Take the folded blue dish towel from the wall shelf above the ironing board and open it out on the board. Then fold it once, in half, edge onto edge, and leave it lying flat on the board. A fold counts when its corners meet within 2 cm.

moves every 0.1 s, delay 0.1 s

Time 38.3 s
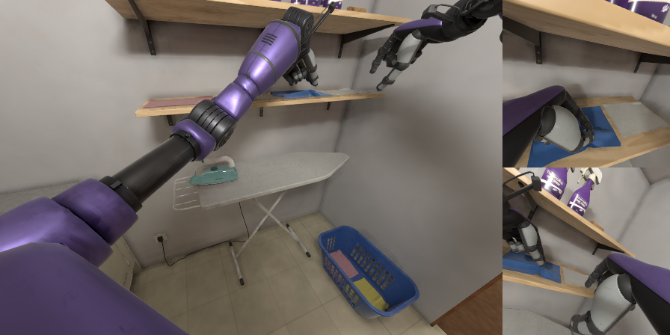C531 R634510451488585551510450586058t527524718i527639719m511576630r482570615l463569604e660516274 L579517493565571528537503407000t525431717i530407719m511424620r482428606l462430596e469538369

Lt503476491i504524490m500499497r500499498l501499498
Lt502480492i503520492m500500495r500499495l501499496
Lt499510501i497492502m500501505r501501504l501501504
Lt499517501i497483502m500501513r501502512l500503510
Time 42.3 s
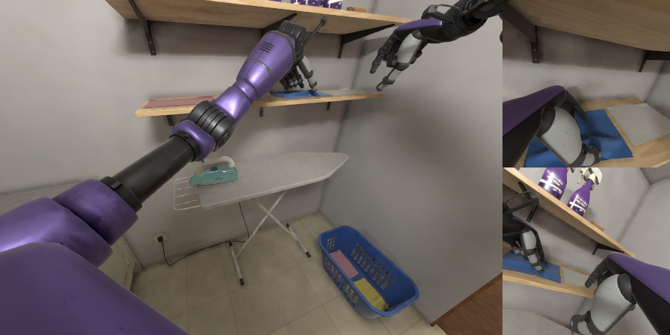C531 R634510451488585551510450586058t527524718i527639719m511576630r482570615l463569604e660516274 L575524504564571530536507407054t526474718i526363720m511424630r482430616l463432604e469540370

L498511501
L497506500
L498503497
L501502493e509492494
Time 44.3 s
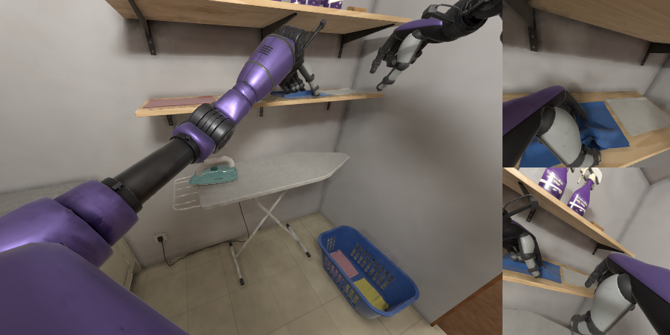C531 R634510451488585551510450586058t527524718i527639719m511576630r482570615l463569604e660516274 L578529500567571524536497407058t523477718i526363720m511424630r482430616l463432604e469540370

hold
hold
L499499497
Lt501496500i500504500
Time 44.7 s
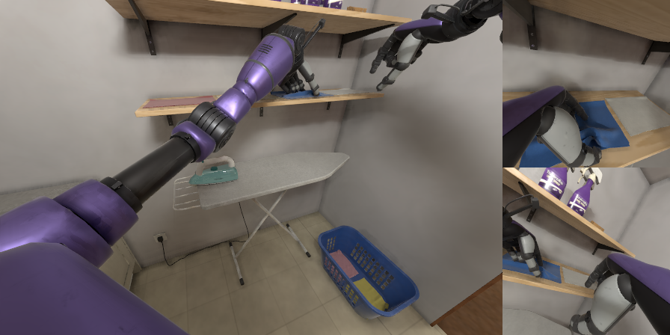C531 R634510451488585551510450586058t527524718i527639719m511576630r482570615l463569604e660516274 L578529500567571523536496407055t526474718i527363720m511424630r482430616l463432604e469540370

L498499498t501488500i500512500
Lt500488500i499512500
L497499499500500499500t500489500i500513500
L497499499t500490500i500513500
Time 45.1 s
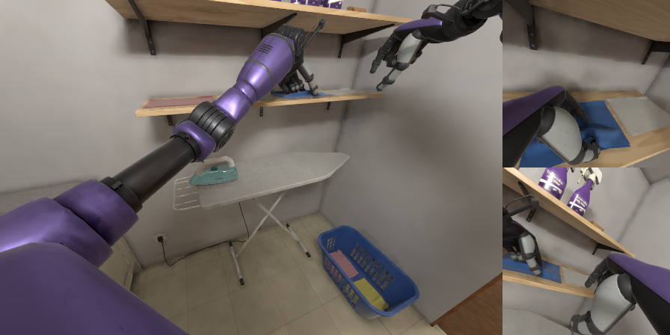C531 R634510451488585551510450586058t527524718i527639719m511576630r482570615l463569604e660516274 L577529500567571523536496407038t526463718i526374720m511424630r482430616l463432604e469539370

L497499500500500499500t500490500i500514500
L497499500t500488499i500507499
L497499499500500499500t500494499i500506499
L497499499t500495500
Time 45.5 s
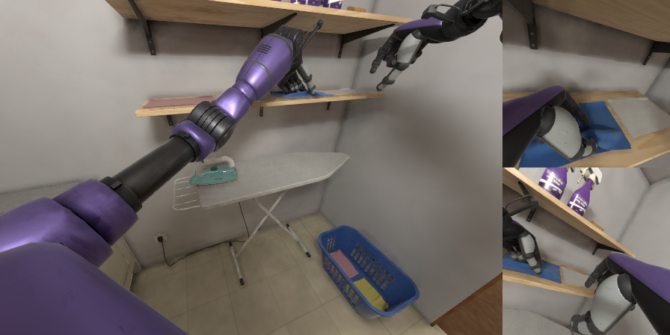C531 R634510451488585551510450586058t527524718i527639719m511576630r482570615l463569604e660516274 L577529501568570523536495407018t526450718i527387719m511424630r482430616l463432604e469539370

L497499499501500499500t500497500
L498499499t500501500i500499500
L498499500500500498500t501493498i501508498m500500497r500499498l501499498
L497499500t501486496i502516496m500501494r500500495l501499495
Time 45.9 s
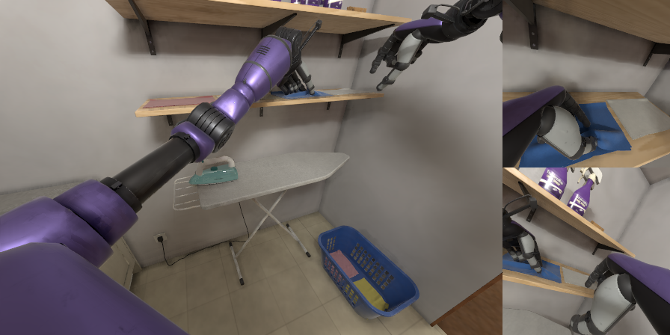C531 R634510451488585551510450586058t527524718i527639719m511576630r482570615l463569604e660516274 L576529502568569523536495407015t526448717i527389719m511424630r482430616l463432604e468540370

L497499499t500498500i500501500m499500500r501500500l501500500
L497499499501499499500t500495499i500503499m500500498r500500498l500500499
L497499499t499508503i498490503m500500504r500500503l500500503
L497500499m500500502l500500502
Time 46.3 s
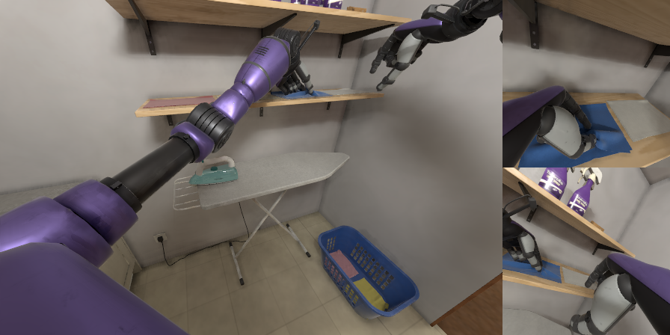C531 R634510451488585551510450586058t527524718i527639719m511576630r482570615l463569604e660516274 L576529503569568524537495407003t527440716i528398717m511424627r483430613l463431602e467540371

L498499500500500499500
L498499499r500500501
L497499498
L497499498501500499500
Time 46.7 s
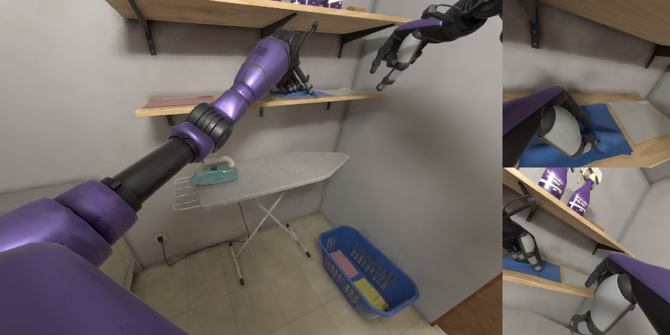C531 R634510451488585551510450586058t527524718i527639719m511576630r482570615l463569604e660516274 L575529504570567524537495407012t526446718i527391719m511424630r483430615l462432604e467540371

hold
L499499498
hold
hold
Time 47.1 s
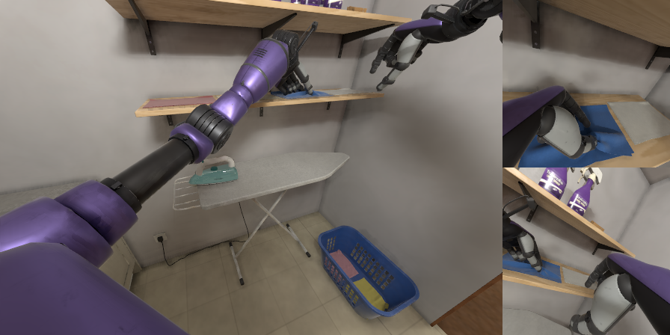C531 R634510451488585551510450586058t527524718i527639719m511576630r482570615l463569604e660516274 L575529505570567524537495407012t526446718i527391720m511424630r483430615l463432604e466542371

hold
hold
L498499498t500493500i500505500
L498499499501500500500
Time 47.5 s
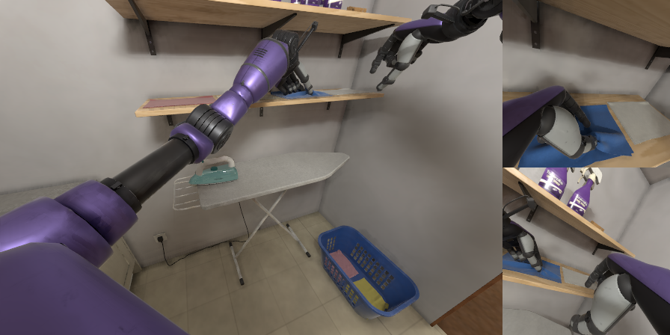C531 R634510451488585551510450586058t527524718i527639719m511576630r482570615l463569604e660516274 L575529505570567524537495407012t526446718i527391720m511424630r483430615l463432604e467542371

L498499499t500493500i501505500
L498499499502500500500t500494500i501505500
L498499499t500495500i501505500
L497500500502500499500t500495500i500505500
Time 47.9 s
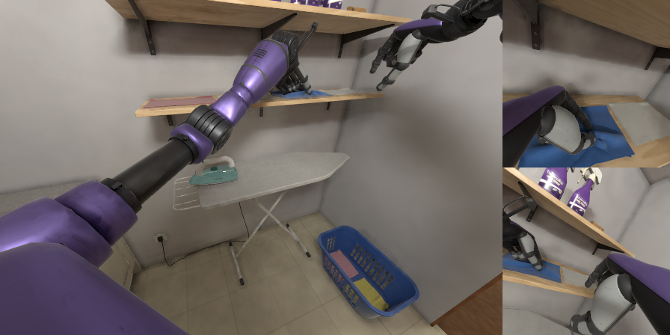C531 R634510451488585551510450586058t527524718i527639719m511576630r482570615l463569604e660516274 L575529506570567525537497407000t526437718i528398720m511424630r483430615l463432604e466542371

L497499500502500499500t500494500i500505500
L497499500t499494500i500505500
L498499500501500500500t500494500i501506500
L498500499502500500500t500494499i501506500
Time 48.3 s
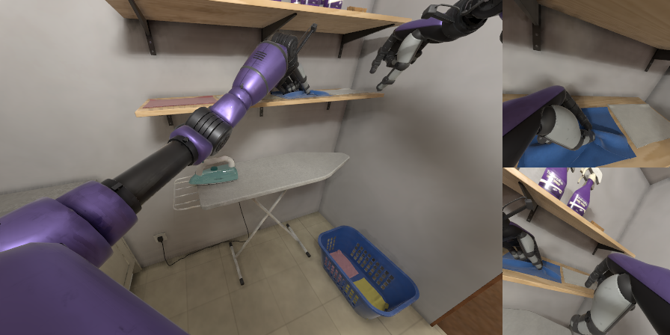C531 R634510451488585551510450586058t527524718i527639719m511576630r482570615l463569604e660516274 L574529507570566527537499407000t526430718i528404720m511424630r483430615l463432604e465544372

Lt500493499i501507499
Lt500496499i500504499
Lt501487496i502512496m500500497r500500498l501500498
L499499498t502479493i504521493m500501494r500500495l501499495
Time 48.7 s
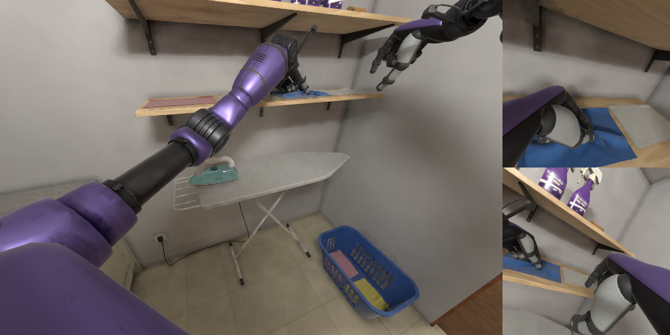C531 R634510451488585551510450586058t527524718i527639719m511576630r482570615l463569604e660516274 L574530507570566528537501407000t526430719i528405721m511424630r483430615l463432604e465545372

Lt503473490i505528490r500500495
Lm500500494r500500495l501499496
Lm500500494r500499495l501499496
Lm500500494r500499495l501499496
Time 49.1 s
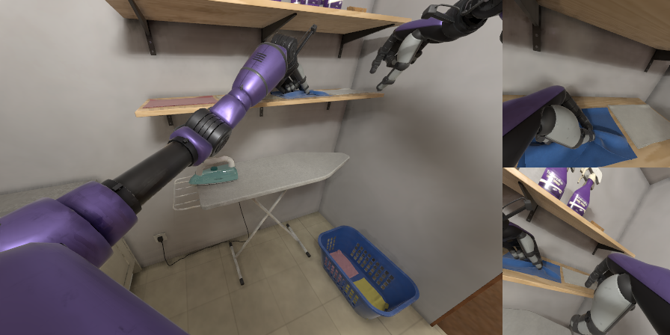C531 R634510451488585551510450586058t527524718i527639719m511576630r482570615l463569604e660516274 L574530507570566528537500407000t527430719i529406721m511424622r483430609l463430598e465545372

Lm500500495r500499495l501499496
Lt503469489i505530488m500500495r499499495l500499496
L499497496t503467488i505532487m500500495r499499495l500499496
L500495494t502466487i504533486m500499495r499499496l500499496
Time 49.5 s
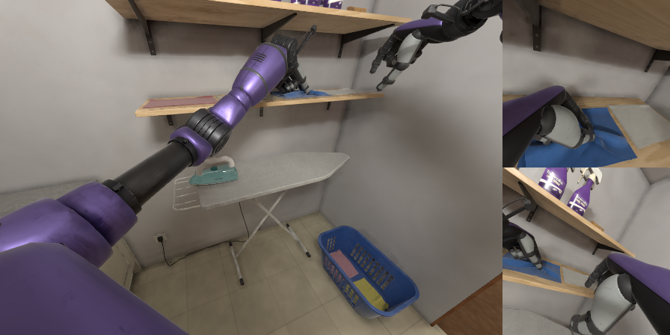C531 R634510451488585551510450586058t527524718i527639719m511576630r482570615l463569604e660516274 L574530507570566528537500407000t528430719i532406721m511424615r483429603l463429593e465545372

L501493491r500498497l500499497
L503491488500501501500m500498497r500498498l500498498
L504491486500501503500m500498498r499498498l500499499
L505490484501500504500r499497498
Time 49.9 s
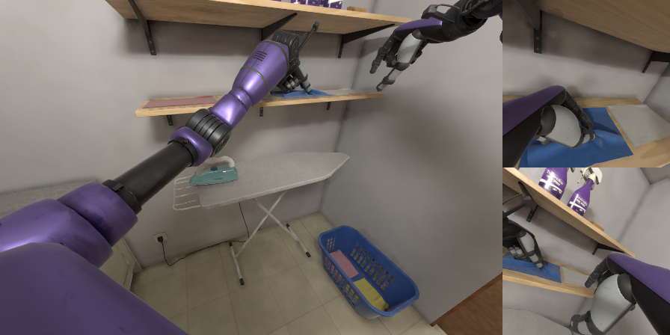C531 R634510451488585551510450586058t527524718i527639719m511576630r482570615l463569604e660516274 L575527504570566528536501407000t529429719i533406721m511422610r483427599l462427589e465545372

L506490483501500504500
L506491484501500504500
L505493487
L503495489500501502500
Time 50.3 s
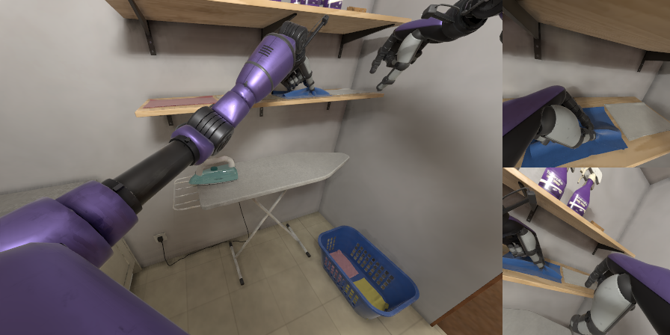C531 R634510451488585551510450586058t527524718i527639719m511576630r482570615l463569604e660516274 L577524499566569530537505407000t529429719i533406721m511421609r482425598l461427589e467543371

L501497494500501502500
hold
hold
hold
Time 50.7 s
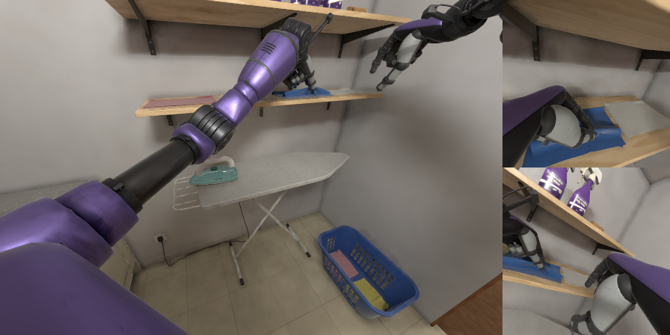C531 R634510451488585551510450586058t527524718i527639719m511576630r482570615l463569604e660516274 L578523497564571529537506407000t529429719i533406721m511421609r482425598l461427589e468542370

hold
hold
hold
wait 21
L499496496
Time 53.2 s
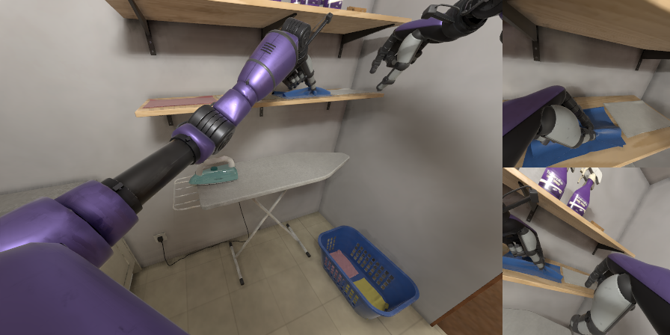C531 R634510451488585551510450586058t527524718i527639719m511576630r482570615l463569604e660516274 L578523497564571529536505407000t529429719i533406721m511421609r482425598l461427589e468542371

L500492495501500500500
L501487493502500500500
L501483492502500501500
L501480491502500501500
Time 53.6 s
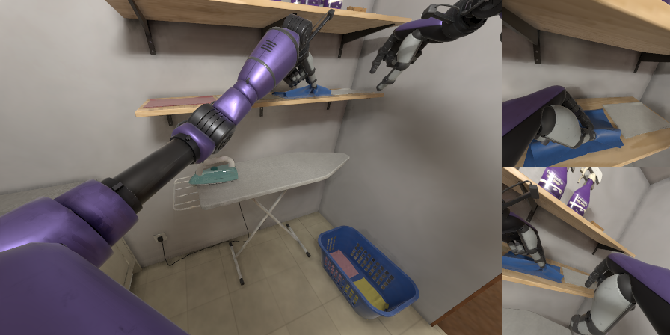C531 R634510451488585551510450586058t527524718i527639719m511576630r482570615l463569604e660516274 L579520496564570531536507407000t529429719i533406721m511421609r482425598l461427589e468541370

L502480490502500501500
L504483487503500501500
L505487484503500502500
L507494479503500503500e509497495
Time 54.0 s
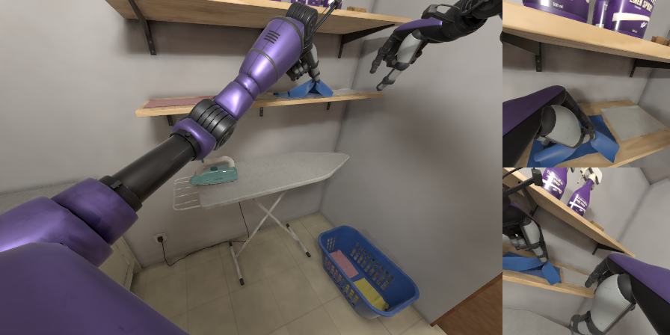C531 R634510451488585551510450586058t527524718i527639719m511576630r482570615l463569604e660516274 L580512492563570533536511408000t529429719i533406721m511421609r482425598l461427589e470538369

L509498476503500503500e509502496
L510500475502500503500e510502495
L510501475502501503500
L509501475501501503500
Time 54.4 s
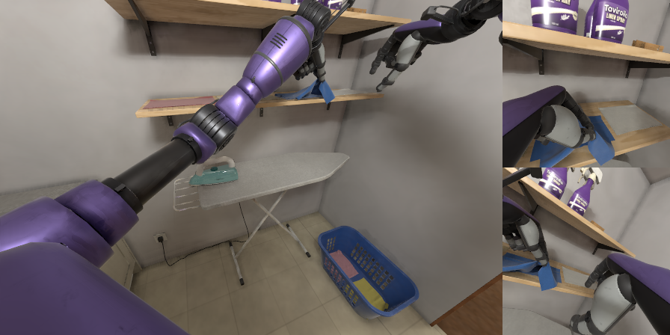C531 R634511451488585551510450586058t527524718i527639719m511576630r482570615l463569604e660517274 L584513483560571538537517409000t529429719i533406721m511421609r482425598l461427589e470542370

L508502478501501504500
L506500484
L504500489499501502500
L501500494
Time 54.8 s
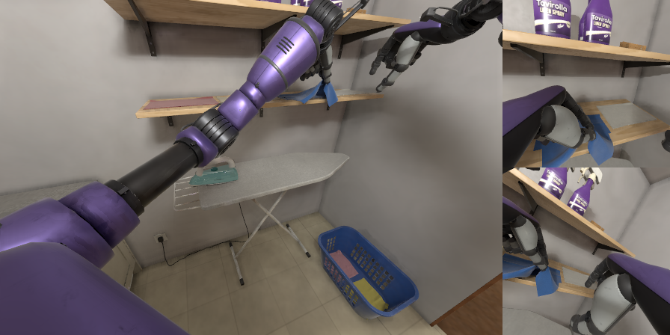C531 R634512451488585551510450586058t527524718i527639719m511576630r482570615l463569604e660517274 L587513475557572540537521409000t529429719i533406721m511421609r482425598l461427589e471545370

hold
hold
L499499498500501500500
hold
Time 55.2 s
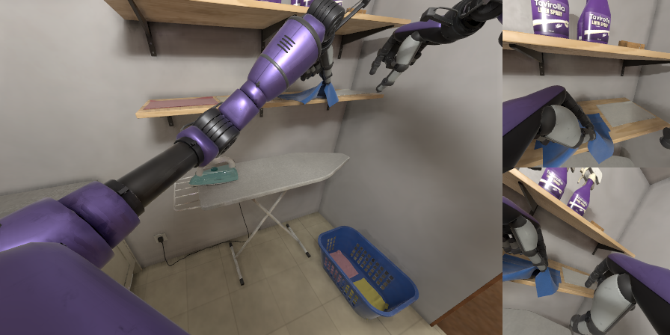C531 R634512451488585551510450586058t527524718i527639719m511576630r482570615l463569604e661517274 L587514475557573539536521409000t529429719i533406721m511421609r482425598l461427589e471544369

hold
hold
hold
hold
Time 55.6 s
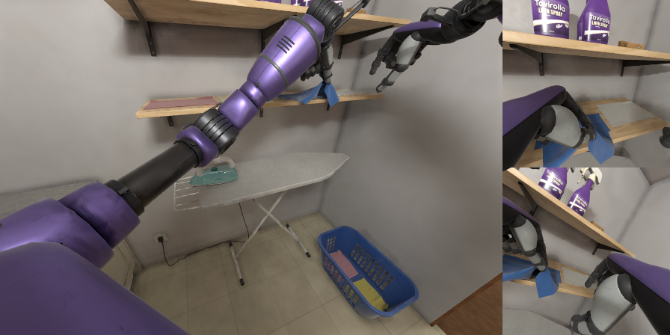C531 R634512451488585551510450586058t527524718i527639719m511576630r482570615l463569604e660517274 L587514474557572539536521409000t529429719i533406721m511421609r482425598l461427589e471544370

hold
hold
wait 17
L501498494500500502500
L502498490499499503500
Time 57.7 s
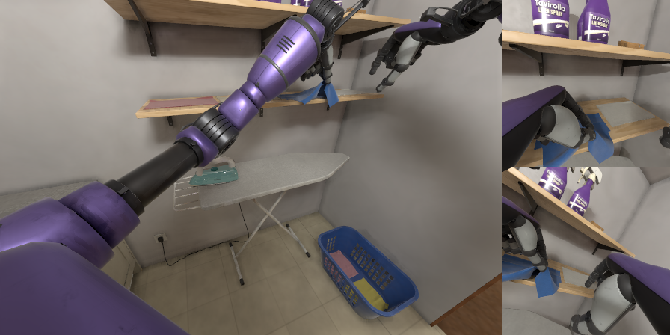C531 R634512451488585551510450586058t527524718i527639719m511576630r482570615l463569604e660517274 L587514474557572539536521409000t529429719i533406721m511421609r482425598l461427589e471544370

L504497483498498505500
L505497480497498507500
L505496482498499507500
L503497487499499505500e513482490
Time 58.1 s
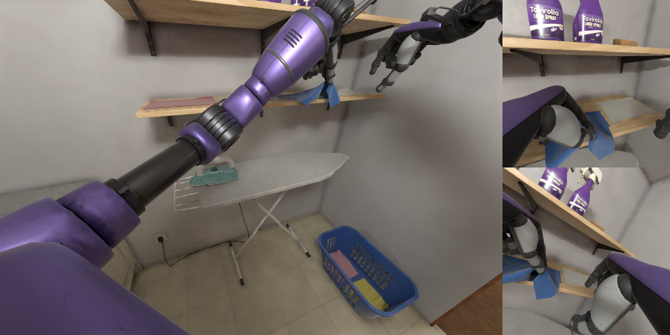C531 R634512451488585551510450586058t527524718i527639719m511576630r482570615l463569604e660517274 L588514469551577538536521409000t529429719i533406721m511421609r482425598l461427589e475540367

L500499493499499503500e508485493
Le506492495
L498498499
hold
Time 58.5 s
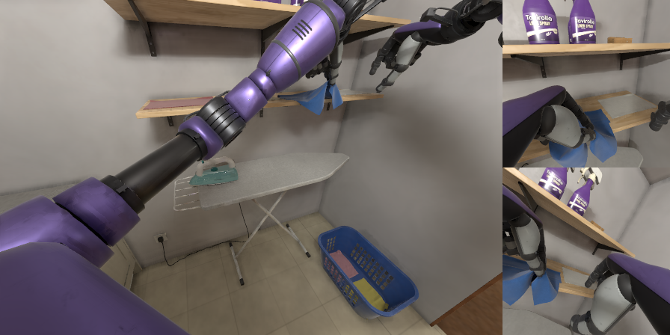C531 R634512451488585551510450586058t527524718i527639719m511576630r482570615l463569604e661517274 L589514466547580538536521409000t529429719i533406721m511421609r482425598l461427589e476536366

hold
hold
hold
hold
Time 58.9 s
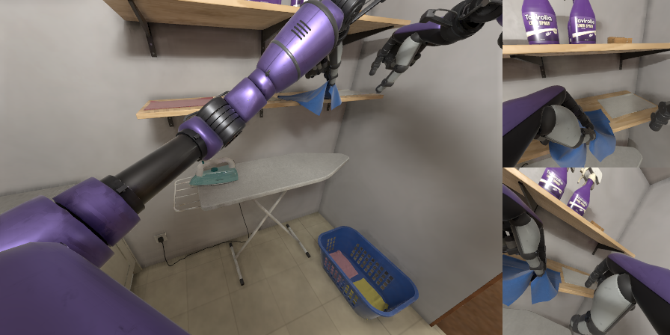C531 R634512451488585551510450586058t527524718i527639719m511576630r482570615l463569604e661517274 L589514466547580537536521409000t529429719i533406721m511421609r482425598l461427589e476536366

hold
hold
hold
hold
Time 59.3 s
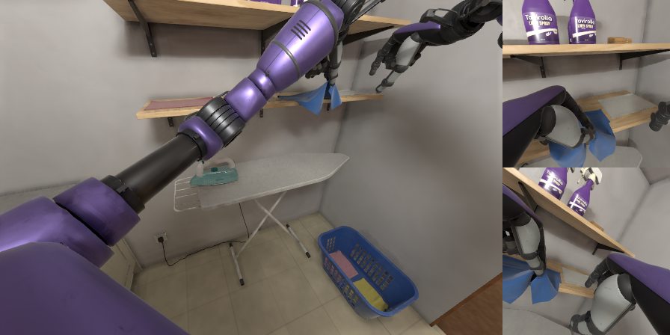C531 R634512451488585551510450586058t527524718i527639719m511576630r482570615l463569604e661517274 L589514466547580537536521409000t529429719i533406721m511421609r482425598l461427589e476536366

hold
hold
hold
hold
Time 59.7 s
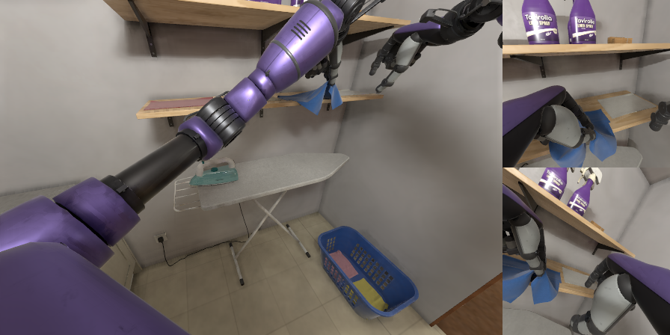C531 R634512451488585551510450586058t527524718i527639719m511576630r482570615l463569604e661517274 L589514466547580537536521409000t529429719i533406721m511421609r482425598l461427589e476536366

hold
hold
hold
hold
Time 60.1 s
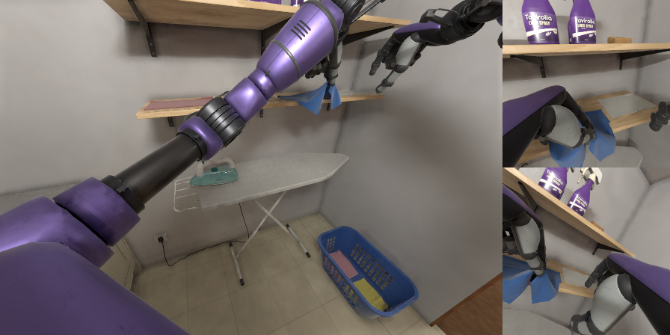C531 R634512451488585551510450586058t527524718i527639719m511576630r482570615l463569604e661517274 L589514466547580537536521409000t529429719i533406721m511421609r482425598l461427589e476536366

hold
hold
hold
hold
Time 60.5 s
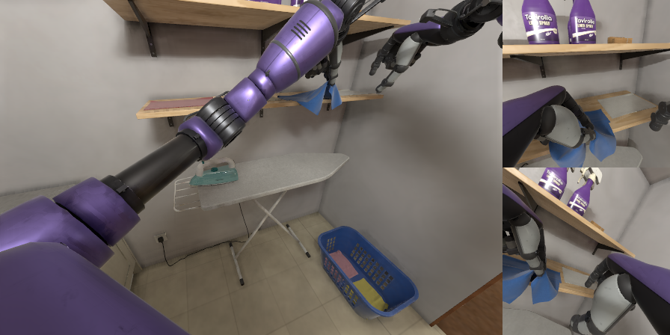C531 R634512451488585551510450586058t527524718i527639719m511576630r482570615l463569604e661517274 L589514466547580537536521409000t529429719i533406721m511421609r482425598l461427589e476536366

hold
hold
hold
hold
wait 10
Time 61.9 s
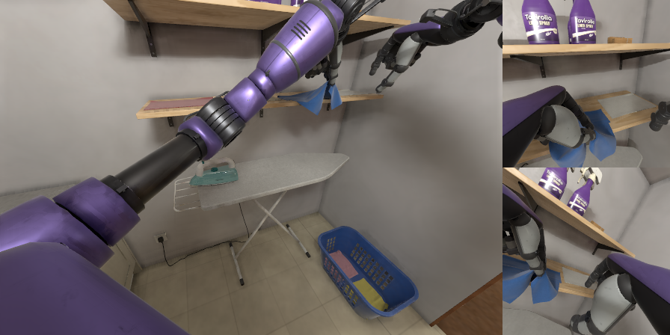C531 R634512451488585551510450586058t527524718i527639719m511576630r482570615l463569604e661517274 L589514466547580537536521409000t529429719i533406721m511421609r482425598l461427589e476536366

hold
hold
hold
hold
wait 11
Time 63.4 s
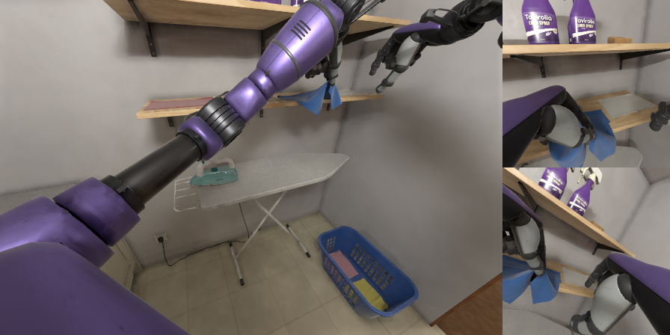C531 R634512451488585551510450586058t527524718i527639719m511576630r482570615l463569604e661517274 L589514466547580537536521409000t529429719i533406721m511421609r482425598l461427589e476536366

hold
hold
hold
hold
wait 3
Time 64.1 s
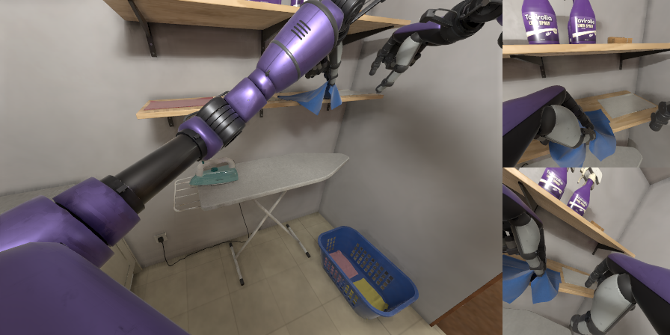C531 R634512451488585551510450586058t527524718i527639719m511576630r482570615l463569604e661517274 L589514466547580537536521409000t529429719i533406721m511421609r482425598l461427589e476536366

hold
hold
hold
hold
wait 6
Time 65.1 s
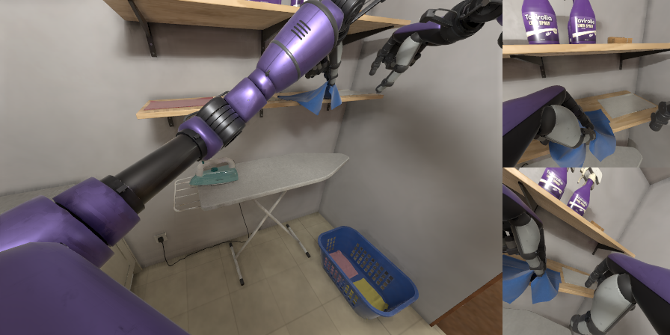C531 R634512451488585551510450586058t527524718i527639719m511576630r482570615l463569604e661517274 L589514466547580537536521409000t529429719i533406721m511421609r482425598l461427589e476536366

hold
hold
hold
hold
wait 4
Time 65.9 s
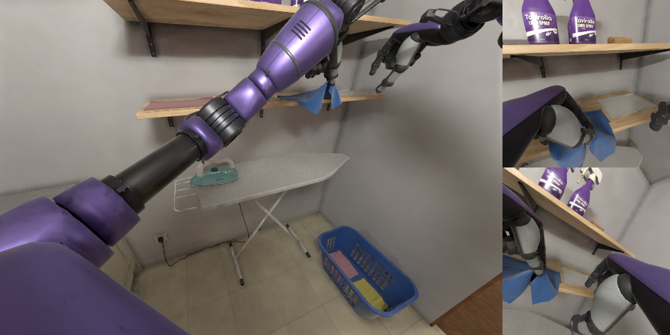C531 R634512451488585551510450586058t527524718i527639719m511576630r482570615l463569604e661517274 L589514466547580537536521409000t529429719i533406721m511421609r482425598l461427589e476536366

hold
hold
R497505499501502506500t500506500i500495500
R494511501501504514500t500510500
R493519502501505521500t500505500i500495500
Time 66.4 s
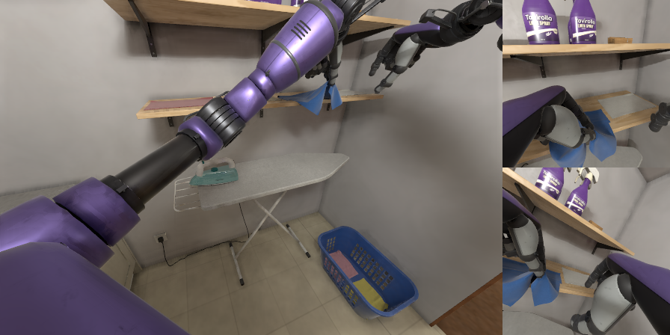C531 R633514452484584551515450586054t527527718i527637719m511576630r482570615l463569604e662518274 L589514466547580537536521409000t529429719i533406721m511421609r482425598l461427589e476536366

R493522503502506527500t500503500i500495500
R494522501502507530500i500498500
R494520499502507531500t500510499i500490499m500500496r500501497l500500498
R495517497501506530500t500502500i500497500m500500499r501500500l500499500
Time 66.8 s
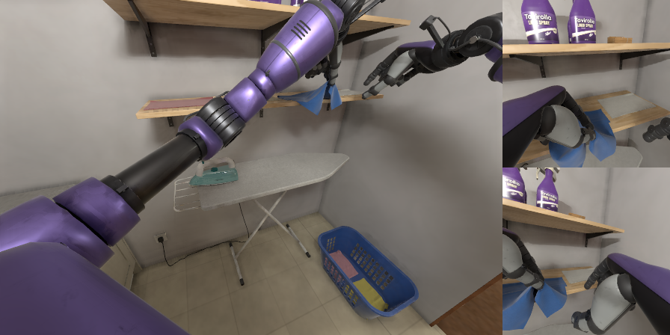C531 R628522453458571556542460581046t527532718i527632719m511576630r482570615l463569604e668528271 L589514466547580537536521409000t529429719i533406721m511421609r482425598l461427589e476536366

R495516496500505530500t500512498i501487498m500500497r500501497l501500498
R497514495500505530500t499497500i499503500m500500503r500500502l501500501
R499514493500505530500
R500513491500504530500t500493501i499507501
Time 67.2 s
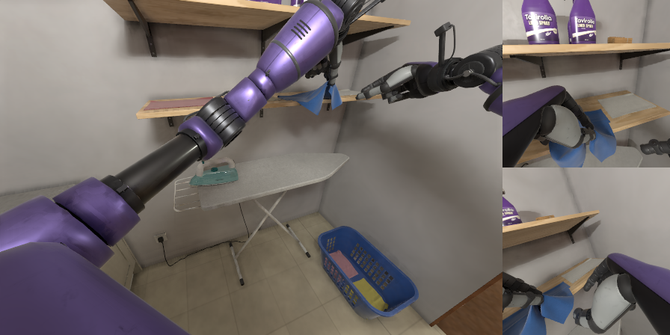C531 R626527453437546563563484576036t526538717i527626719m511576629r483571614l463569603e675541267 L589514466547580537536521409000t529429719i533406721m511421609r482425598l461427589e476536366

R502512490500503530500l500500501
R503511488499502530500
R504511487499502530500
R505510485499502530500
